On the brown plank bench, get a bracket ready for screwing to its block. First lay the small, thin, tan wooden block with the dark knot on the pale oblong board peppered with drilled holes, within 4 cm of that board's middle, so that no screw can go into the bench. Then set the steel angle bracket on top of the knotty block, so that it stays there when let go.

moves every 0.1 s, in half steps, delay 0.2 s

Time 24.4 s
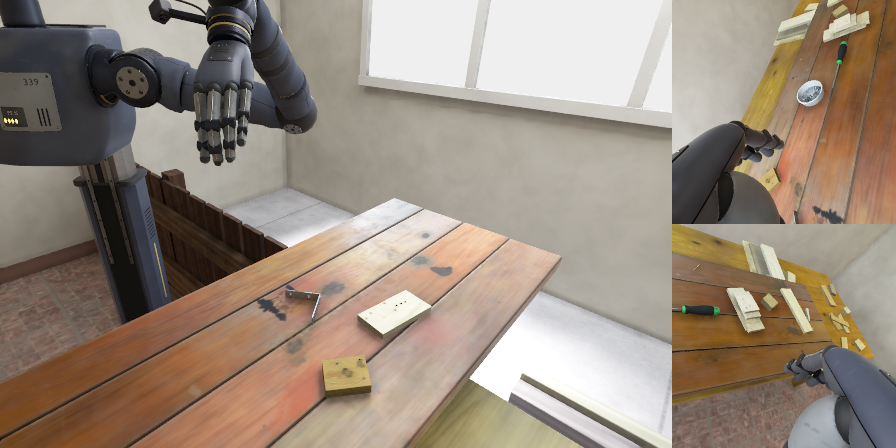C527 R354543336500600500502500400096t515488623i521606624m504606625r487607622l472604602e278516384 L463541386500600500498500600096t515512623i521394624m504394625r487393622l472396602e484545466

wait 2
Li501500500r500511501l500502501
Li502500500m501500500r500542494l502524507
Li502500500m502500500r502563467l506554496
Lr503551448l507561468
Ll505539455
R500500500 Ll501512465
Ll500500486
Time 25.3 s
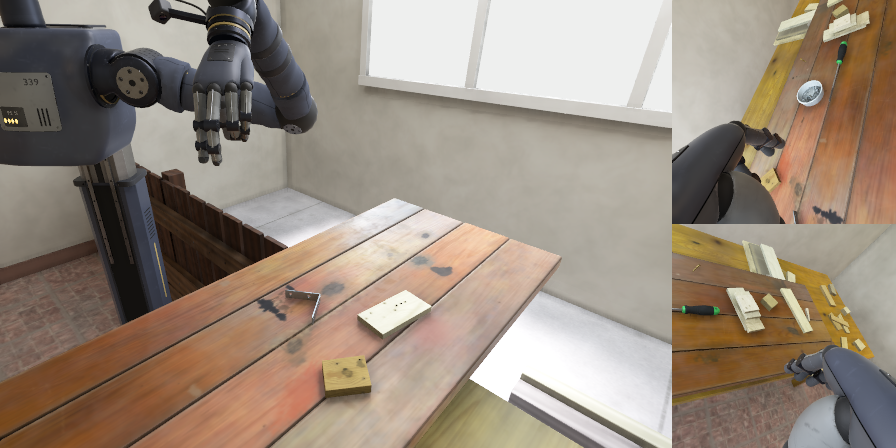C527 R354543336500600500502500400096t515488623i521606624m504606625r487607622l472604602e278516384 L463541386500600500498500600096t515512623i523394624m506394625r490460581l478459587e484545466

Lr500499495l501500495
L500500498l501499496
L507502493500500502500r500500498l501500498
L520506482497498506500r500500499l500499499e499510494
L536512468495496509500l500499499e495518489
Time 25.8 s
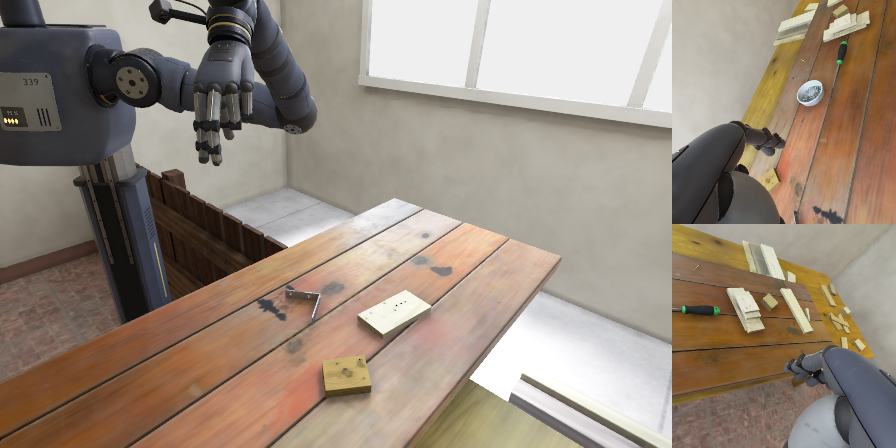C527 R354543336500600500502500400096t515488623i521606624m504606625r487607622l472604602e278516384 L463541386500600500498500600096t515512623i523394624m506394625r490460567l479462561e484545466

L550522456495494509500e494522485
L559532447493494511500e493524479
L566544440493494511500e491530475
L573556433495492509500e490530466
L575570429495492505500e487530462
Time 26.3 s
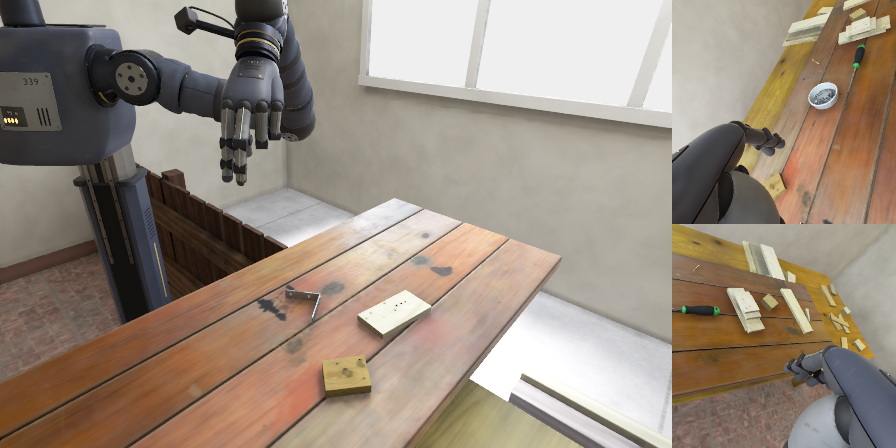C527 R354544336500600500502500400096t515488623i521606624m504606625r487607622l472604602e278516384 L476547374490599495494504600096t515512623i523394624m506394625r490460566l479461559e482551462

L572582428498492502500e485528458
L565590430e484524454
L559592435501496496500
L552588442503496492500
L543582449503496488500e483510456
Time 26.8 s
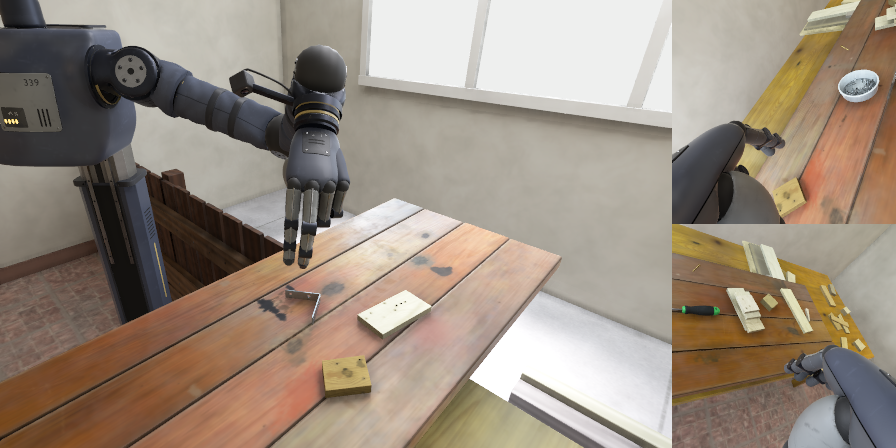C527 R354543336500600500502500400096t515488623i521606624m504606625r487607622l472604602e278516384 L495569355486599493488505599096t515512623i523394624m506394625r490460566l479461559e478557449

L534572456504498486500e485504462
L526560467506500487500e486500466
L521546474506500487500e489500472
L516532482503502490500e492500481
L509516491501502494500e495500489
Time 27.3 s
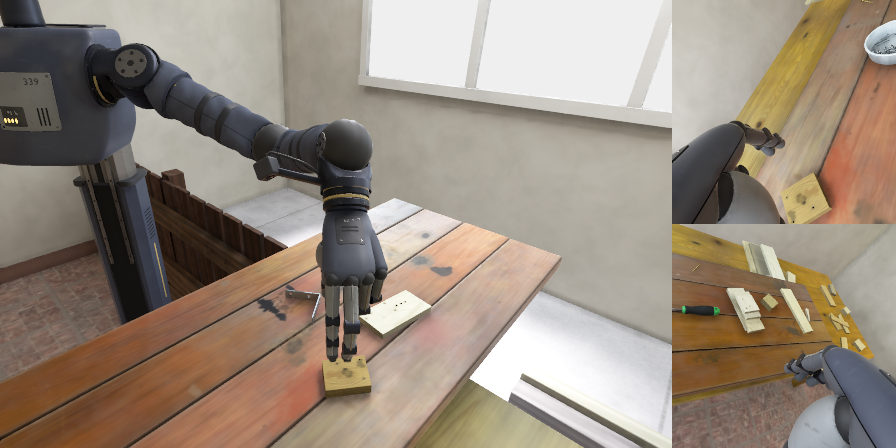C527 R354544336500600500502500400096t515488623i521606624m504606625r487607622l472604602e278516384 L506589343496600499487500599096t515512623i523394624m506394625r490460566l479461559e474558438

L502506496e498500498
hold
hold
L500498500
L500500500t500498501i500504501m500502500
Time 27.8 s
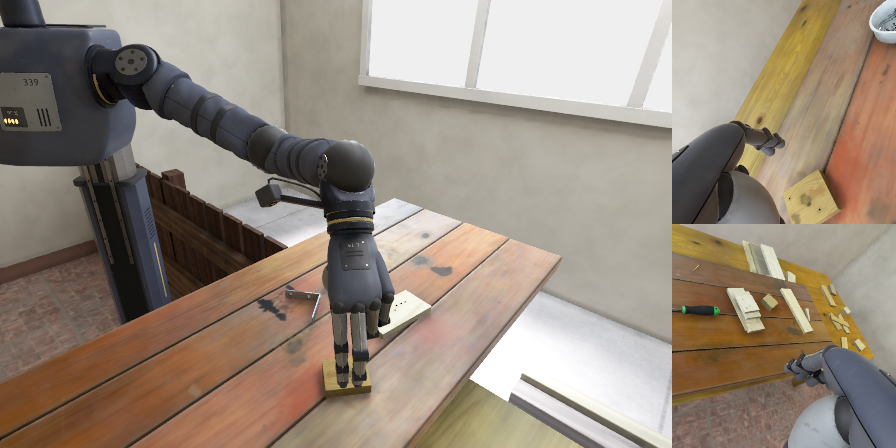C527 R354544336500600500502500400096t515488623i521606624m504606625r487607622l472604602e278516384 L508593342500600500487500599096t515512623i523394624m506394625r490460566l479461559e474558436

L502518502t500495501i500506501m500505500
L502544502500498500500t500493501i501507501m500507500
L502552500t500493501i501506500m500510500
L502548500500498500500t500492500i500507500m500507500
L500536500t500489500i500510500m500511500
L498524502500498498500t500492501i500503501m500503500r500500499
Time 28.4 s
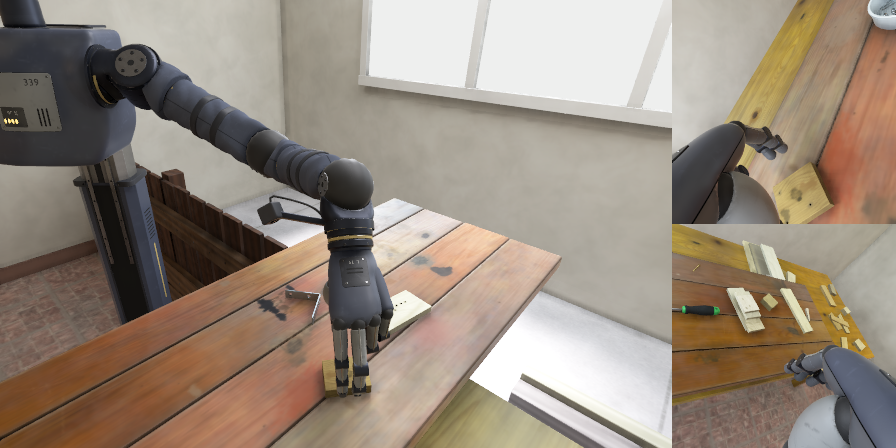C527 R354544336500600500502500400096t515488623i521606624m504606625r487607622l472604602e278516384 L508601342500600500486500599086t515504624i524404625m506403625r490460566l479461559e472562436

L498510502t500499500i500501500r499500500
Lt500497500i500501500m500502500r499500500
L500500500t500483499i499509500m500510499r500500498l500500498
Lt499500500i500499500m500502500r501500500l500501500
Lt500497500i500502500m500503500
